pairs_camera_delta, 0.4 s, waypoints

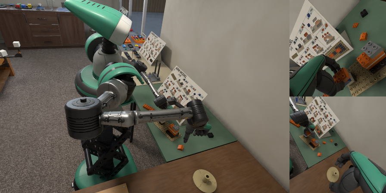R 189 165 698, -16 81 56, 67 -33 67, 50, tips 15 14 125, 23 79 126, 6 79 125, -10 40 66, -21 39 59. L 138 133 1165, -24 65 72, -82 27 -51, 25, tips 15 -25 124, 23 -66 125, 7 -65 125, -10 -43 56, -22 -42 51. Base. Camera 884, 11 -79 -60

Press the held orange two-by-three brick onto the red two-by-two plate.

R: position x=+1 y=+0 z=+1 rotation rx=+0.0 ry=+0.0 rz=+0.0 grip=-1 thumb thumb_x=+0 thumb_y=+0 thumb_z=+0 middle middle_x=+0 middle_y=+0 middle_z=+0 ring ring_x=-1 ring_y=+0 ring_z=+0 little little_x=-1 little_y=+0 little_z=+0 | L: position x=-2 y=+6 z=+5 rotation rx=+0.0 ry=+0.0 rz=+0.0 grip=-15 thumb thumb_x=+4 thumb_y=-31 thumb_z=-11 index index_x=-2 index_y=+15 index_z=-5 middle middle_x=-1 middle_y=+15 middle_z=-6 ring ring_x=+0 ring_y=+0 ring_z=+0 little little_x=+1 little_y=+1 little_z=+1
